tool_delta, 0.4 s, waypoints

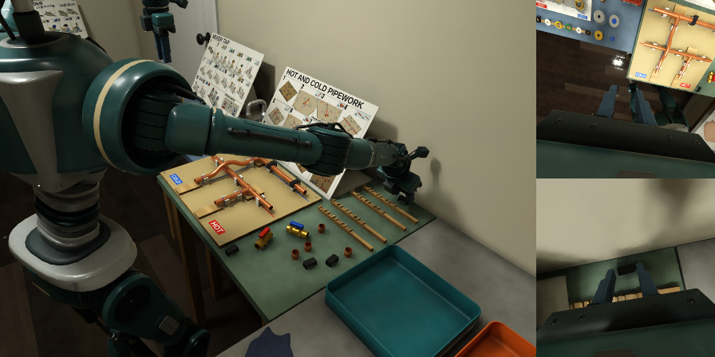R 399 651 843, 43 85 31, 58 0 -81, 37. L -296 320 1059, 0 100 0, 57 0 -82, 30. Base. Camera 683, 0 58 82, 100 -1 0

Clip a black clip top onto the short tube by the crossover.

R496500513501500498500 L500500501500500499500 B500500500
